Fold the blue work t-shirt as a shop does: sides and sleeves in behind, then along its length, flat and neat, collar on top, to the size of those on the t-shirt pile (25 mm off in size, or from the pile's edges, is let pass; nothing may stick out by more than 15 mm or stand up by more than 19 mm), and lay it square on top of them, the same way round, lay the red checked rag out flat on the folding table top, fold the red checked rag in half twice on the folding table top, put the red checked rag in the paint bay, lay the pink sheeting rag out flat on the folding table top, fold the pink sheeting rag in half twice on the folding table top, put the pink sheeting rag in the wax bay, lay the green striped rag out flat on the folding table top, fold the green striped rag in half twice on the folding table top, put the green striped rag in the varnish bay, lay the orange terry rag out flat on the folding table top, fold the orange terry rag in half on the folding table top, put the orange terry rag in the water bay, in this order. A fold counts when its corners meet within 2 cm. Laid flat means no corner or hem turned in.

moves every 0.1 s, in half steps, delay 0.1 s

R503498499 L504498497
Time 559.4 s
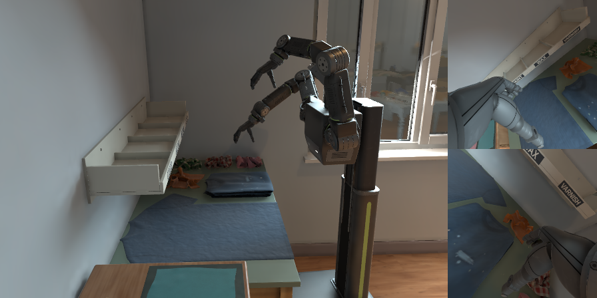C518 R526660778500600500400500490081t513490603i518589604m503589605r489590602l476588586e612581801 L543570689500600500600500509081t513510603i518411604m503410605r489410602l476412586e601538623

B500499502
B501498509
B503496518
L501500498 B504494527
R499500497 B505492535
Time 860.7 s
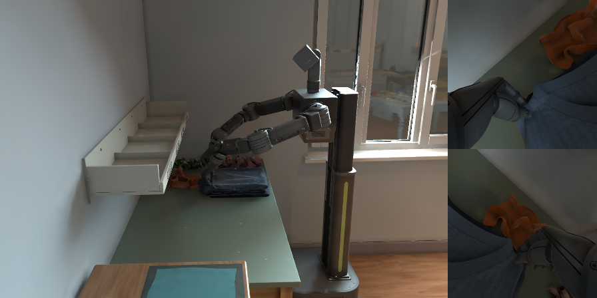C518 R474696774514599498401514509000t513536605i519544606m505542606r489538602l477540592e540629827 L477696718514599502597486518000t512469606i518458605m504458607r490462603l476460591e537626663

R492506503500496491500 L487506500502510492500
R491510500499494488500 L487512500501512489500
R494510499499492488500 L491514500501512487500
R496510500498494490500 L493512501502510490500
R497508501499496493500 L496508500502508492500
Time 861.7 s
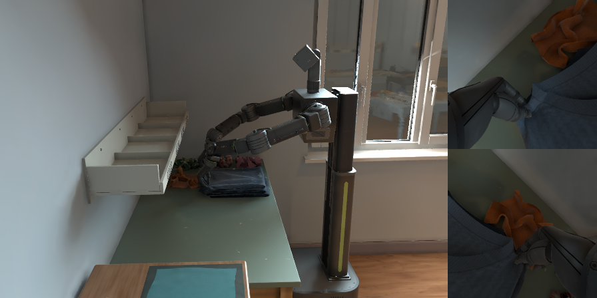C518 R472699775525597499403525504000t513536605i519544606m505542606r489538602l477540592e538630823 L473700718524597502597476507000t512469606i518458605m504458607r490462603l476460591e536627667

hold
hold
Rt505534482i497481491m499492495r499503501l499503501 Lt504466482i498517492m500509494r499497500l499497501
Rt501511496i499502500m498509500r499514503l496515503 Lt501489495i500497500m499491500r498485502l496486503
Rt500482500i500523500m499527500r498531502l498530501 Lt500517500i500475501m500474500r498472502l499471502
Rt501470500i499526499m500530500r500534500l501531499 Lt500529499i500472500m501467500r499467500l501470499
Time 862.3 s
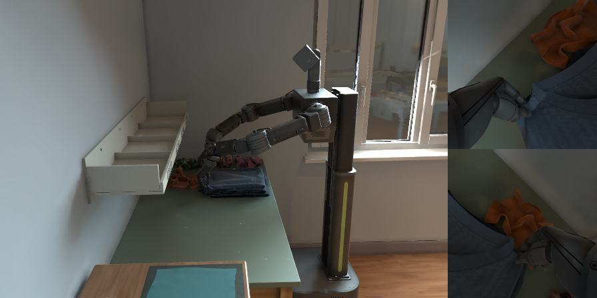C518 R472699775525597499403525504012t512533605i518555607m502558607r488558605l473560595e538630823 L473700718524597502597476507016t513473605i518445607m502443607r487442605l473440595e536627667

Rt502466500i499524498m502523499r501521498l503522497 Lt500534499i499475498m501475498r501480498l502480498
R503498499t500476498i499515498m501512498r502508498l502511497 Lt500519499i500484498m501487498r502491498l502491498
Rt500489498m501505499r501504498l501505498 Lt500506499i500493499r502495499l501493498
Rt499496499i500503500
Lt500499500l501497499
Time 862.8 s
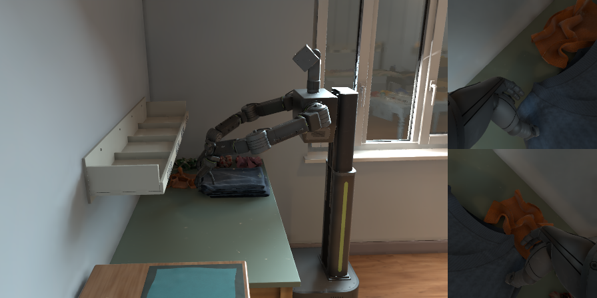C518 R472699775525597499403525504061t513503604i518576605m503575605r489575602l477574592e538630823 L473700718524597502597476507061t513497604i518424605m503424605r490425603l476423591e536627667

Rl500503499
R503498499499500502500
R500498500500500504500 L502498501499502502500
R500496500499498506500 L502498501499504506500
R498496499499496511500 L500496500499506511500e499494497
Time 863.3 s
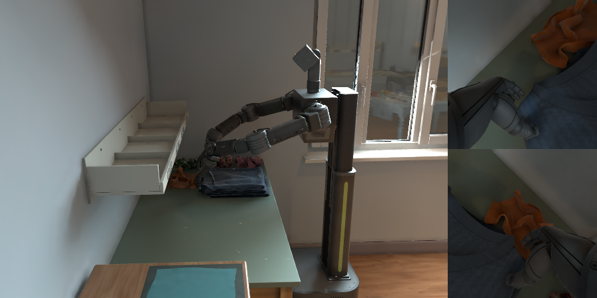C518 R471699775523597499403523503061t512503604i518576605m504576605r489576602l477577591e539630824 L473700718523597501597477507061t513497604i518424605m504424605r490425603l477423591e536627666

R497494501500496513500 L498496499500506513500
R496494500500494518500 L496496500499508517500
R493496501501496521500 L494498499500508520500
R491496500501496522500 L493498501499506522500
R490498502501498522500e505502509 L492498498499504522500
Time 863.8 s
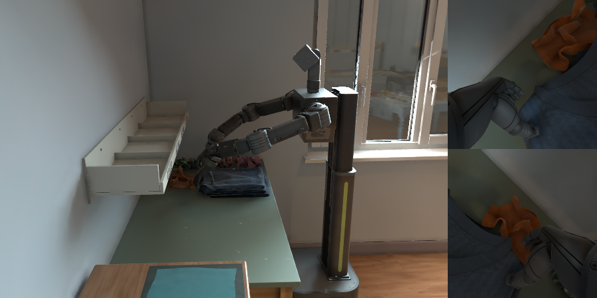C518 R469699775509600500400509500061t512503604i518576605m504576605r489576602l477577591e540630826 L471699718509600500600491502061t513497604i518424605m504424605r490425603l477423591e537627664

R490498502500498524500 L490498498499502522500
R490498502500498524500 L488500497501502522500
R488498501500498524500 L488502497500500524500
R488500503501500522500 L486502498500500524500
R486500502501500522500 L484502497500500524500
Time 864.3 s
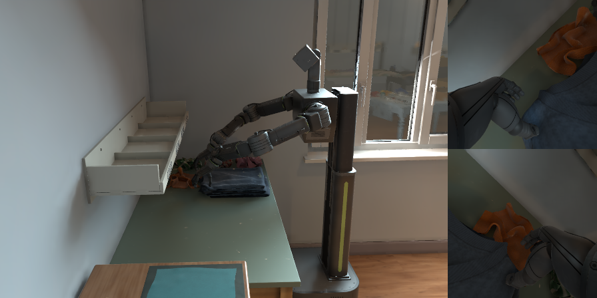C518 R466699776495600500400495499061t512503604i518576605m504576605r489576602l477577591e542631828 L468699717495600499600505501061t513497604i518424605m504424605r490425603l477423591e538629662

R484500501501500522500 L479500497501500522500
R479502501499500522500 L477500498501500521500
R476502500500500520500 L472502498500500518500e500512513
R473502501500500515500 L470502497501500516500e497508516
R475502502501500512500 L470502497500500513500
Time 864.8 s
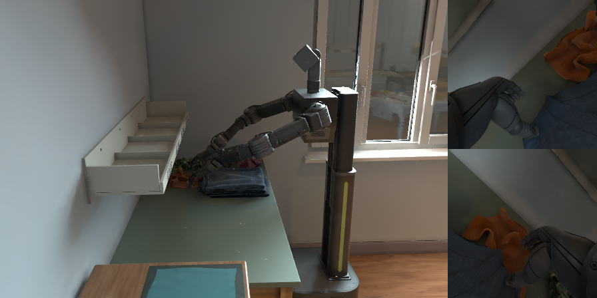C518 R461699776481598500402481499061t512503604i518576605m504576605r489576602l477577591e542634827 L462700717481598499598519501061t513498604i518424605m504424605r490425603l477423591e539631664

R479502503500500509500 L475502497t500499500
R481500502 L479500497499500506500
R486498502500500504500 L486500498500500504500
R490494502 L492496498
R496488500500500500500 L497488496500500500500
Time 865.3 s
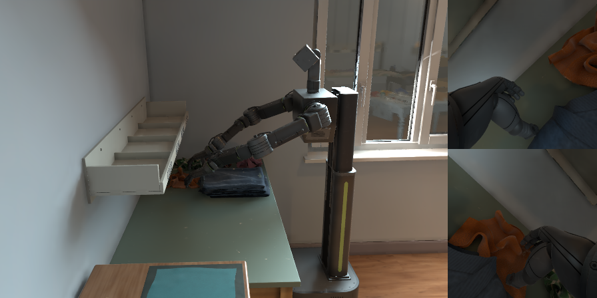C518 R457700776477597500403477499061t512503604i518576605m504576605r489576602l477577591e542636825 L457700716477597499597523501060t513497604i518424605m504424605r490425603l477423591e538632666

R501476498500500496500 L500476496500500496500
R504462500499500493500e489470504 L503462495500500491500
R508448502500500487500 L505450494500500487500
R513438501500502482500 L509440495500500480500
R522440499500500476500 L517440497500500476500
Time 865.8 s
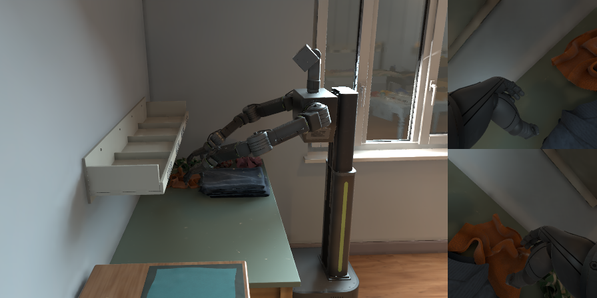C518 R457692777483598500402483499061t512503604i518576605m504576605r489576602l477577591e540630827 L457693715483599499599517501060t513497604i518424605m504424605r490425603l477423591e537627664

R532446497500500471500 L527444499499500473500
R543454498501498470500 L540454503500500471500e493456492
R553462500501500470500 L551462504501500470500
R558470498500500471500 L557470505500500471500
R556480498499500473500 L557478505499500473500
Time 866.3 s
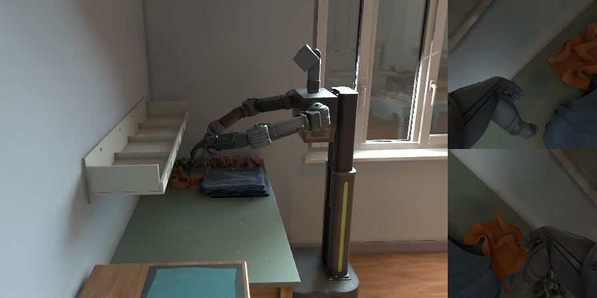C518 R467683776504600500400504500061t512503604i518576605m504576605r489576602l477577591e540622831 L467683716504600500600496501060t513497604i518424605m504424605r490424603l477423591e537618661

R550486497499500478500 L548486505499502478500
R538492498501500483500 L538492504500500482500
R527496499501500489500 L526496501
L515498500501500494500
hold
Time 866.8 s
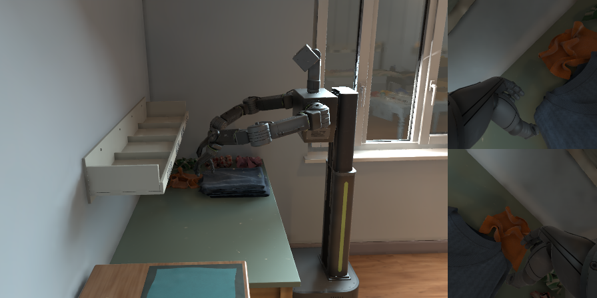C518 R474681776513599500401513499061t512503604i518576605m504576605r489576602l477577591e541621833 L473682717514599500599486501060t513497604i518424605m504424605r490424603l477423591e537617659

hold
hold
B499500500
B491501500
B477503500
B461505500
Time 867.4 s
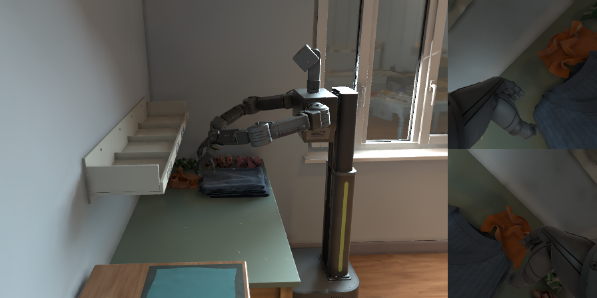C518 R477682776514599500401514499061t512503604i518576605m504576605r489576602l477577591e545621832 L476683716515599500599485501060t513497604i518424605m504424605r490424603l477423591e541617658

B450506500
L512492499 B446507500
B448507500
B457506500
B471503500
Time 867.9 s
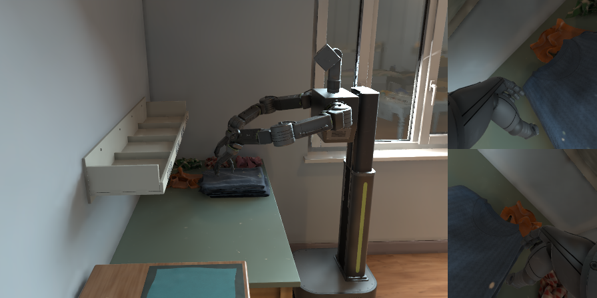C518 R503681773513599500401513499061t512503604i518576605m504576605r489576602l477577591e571621829 L503682713514599500599486501060t513497604i518424605m504424605r490424603l477423591e567617655

B487501500
hold
hold
hold
hold
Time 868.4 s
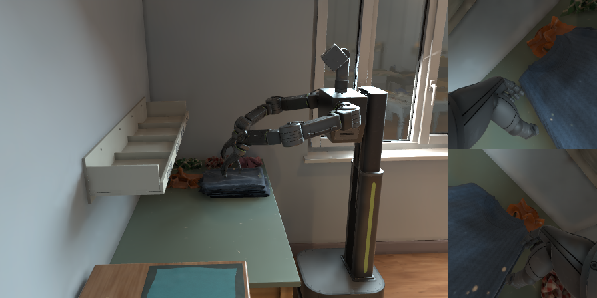C518 R506682772514599500401514499061t512503604i518576605m504576605r489576602l477577591e574621829 L506683713515599500599485501060t513497604i518424605m504424605r490424603l477423591e570617655

hold
R504498500
hold
hold
hold
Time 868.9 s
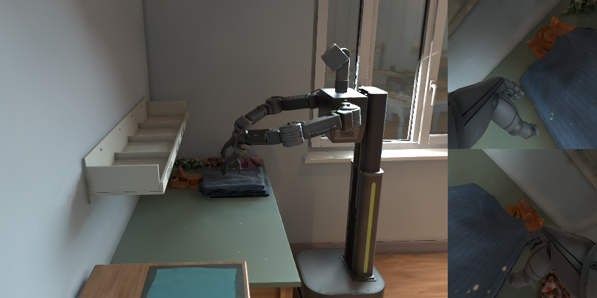C518 R507682772514599500401514499061t512503604i518576605m504576605r489576602l477577591e574621829 L507682713515599500599485501060t513497604i518424605m504424605r490424603l477423591e570617655

hold
hold
R500500504t500495500i500505500m500505500r500505500l500505498 L499498497t500505500i500495500m500495500r500494500l500496498
R496502509499500502500t500490500i500507500m500511500r500510500l500507497 L494500493502498501500t500511500i500493500m500490500r500489500l500493497
R490502517496500503500t500488499i500510499m500513500r500511500l499510495 L490502489503498504500t500513499i500490500m500487500l501493497
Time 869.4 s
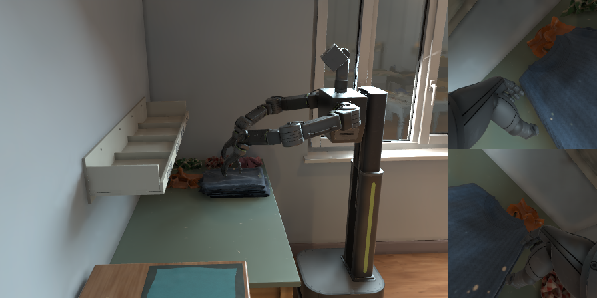C518 R507682773514599500401514499070t512498604i518580605m503580605r489580602l477581590e574621829 L506682712515599500599485501069t513502605i518420605m503420605r490419603l477421590e571617655

R486502525496500505500 L485504484505496504500r500492499l500494497
R481504531495500506500i500505499r500505500 L481504480506496507500i500494499r500495499l499494497
R476510537494500508500i500503500r500503500 L478508476507494508500
R472512540492500507500i500502500 L475510473507494508500r500498500
R472514540492500507500i500501500 L472514474507494508500
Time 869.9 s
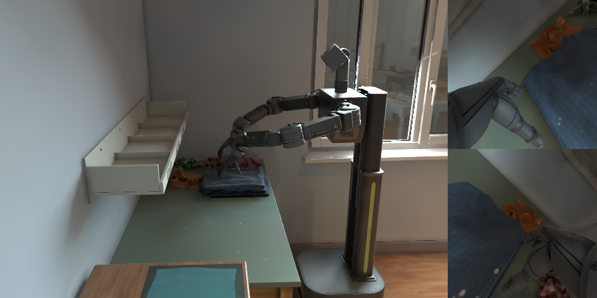C518 R502683779510599496400510499081t512490603i518589604m503589605r489590602l477586587e576622832 L502684709510599505599489504081t512510603i518411604m503410605r489410602l476412586e572619653

R473518538492500507500 L472518474507494508500
R473524538494500508500l500502499 L472524476507492510500
R475528535494500508500 L474530479507492508500
R477532531494500508500 L477534483506494507500
R481538522492500507500 L482538487506494507500
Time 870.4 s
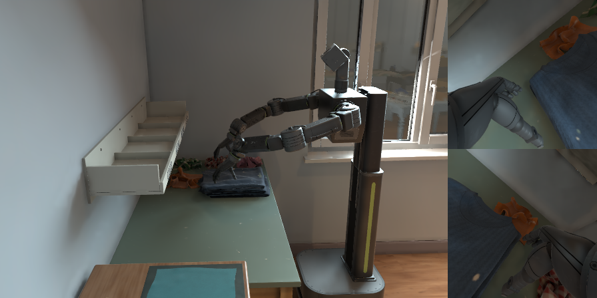C518 R497688786506599491400505498081t512490603i518589604m503589605r489590602l477587586e578625833 L496688704505599510600494508081t512511603i518411604m503410605r489410602l476412586e572623653

R484544515 L485544489504494506500
R488548507496502505500 L488548492504494506500
R489550506497502505500 L492550494
R492552503e494524475 L492550494503496504500e498526523
R493552501498500504500e492524474 L494550495e498524528
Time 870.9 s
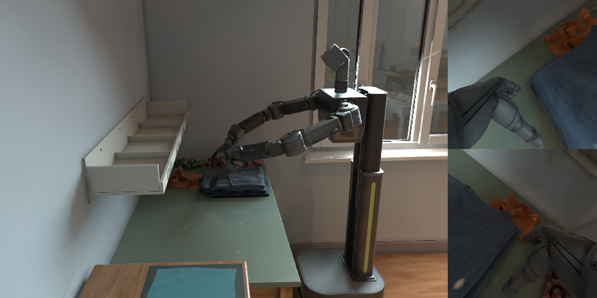C518 R493699789502599488400502499081t512490603i518589604m503589605r489590602l477588586e578631830 L493699702502599512599497511081t512511603i518411604m503410605r489410602l476412586e573629656

R494550499496500503500e494526471 L495548496503498504500
R495548497e495528469 L496546498
R497536488e494522471 L498534504501498503500
R501522478e492514474 L502520510
R503508475 L503508512
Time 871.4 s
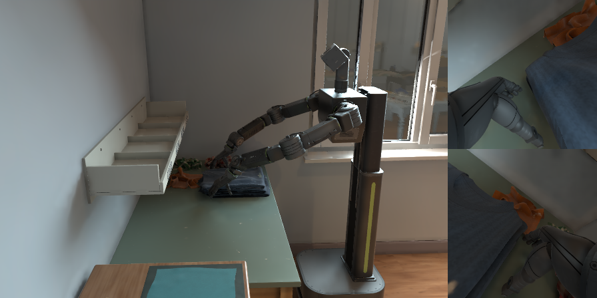C518 R491708787501599486400501499081t512490603i518589604m503589605r489590602l477588586e577635825 L491708703500599514599498513081t512511603i518411604m503410605r489410602l476412586e573633661

R504502478 L502502510
hold
R502498492 L503498504
hold
hold
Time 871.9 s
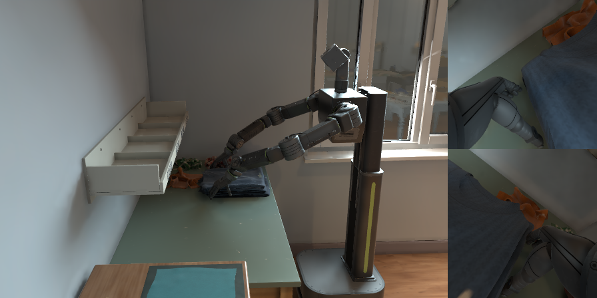C518 R491708784501599486400501499081t512490603i518589604m503589605r489590602l477588586e576636823 L491708704500599514599498513081t512511603i518411604m503410605r489410602l476412586e572633662

hold
hold
hold
hold
L504498500
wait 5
R504498497
L504498502
R503498495 L503498504
R503498495 L502498505
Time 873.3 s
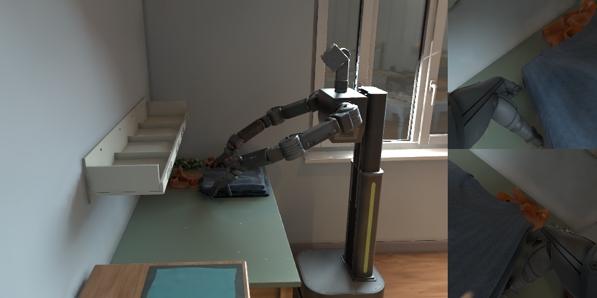C518 R491708784501599486400501499081t512490603i518589604m503589605r489590602l477588586e576636823 L492708705500599514599499513081t512511603i518411604m503410605r489410602l476412586e572633661

R503498493 L502498505
L502498505
R503498493 L504498506
hold
R503498493 L505498504
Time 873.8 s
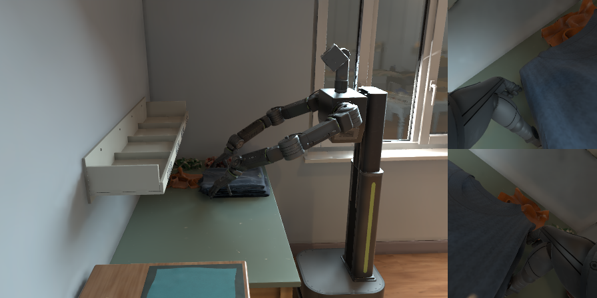C518 R491708783501599486400501499081t512490603i518589604m503589605r489590602l477588586e576636822 L491708706500599514599498513081t512510603i518411604m503410605r489410602l476412586e572634662

L503498504
R503498493 L502498505
L502498505
Lt502500500
R504498497 L502498505
